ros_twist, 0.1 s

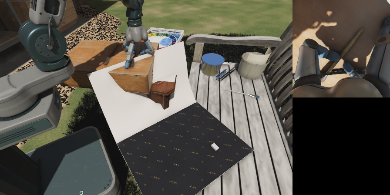R 583 127 282, 0 -1 -100, 64 -77 1, 20, tips 0 -20 127, 131 0 131, 0 19 127, -130 0 132. Camera 290 -564 705, 30 66 -69, 88 -47 -6

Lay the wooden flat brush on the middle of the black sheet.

twist: {linear: {x: 0.000, y: 0.000, z: 0.000}, angular: {x: 0.00, y: 0.00, z: 0.00}}
gripper: {position: 0.018}
thumb: {thumb_x: 0.000, thumb_y: 0.025, thumb_z: 0.000}
index: {index_x: -0.026, index_y: 0.000, index_z: 0.019}
middle: {middle_x: 0.000, middle_y: -0.022, middle_z: 0.003}
ring: {ring_x: 0.008, ring_y: 0.000, ring_z: 0.013}
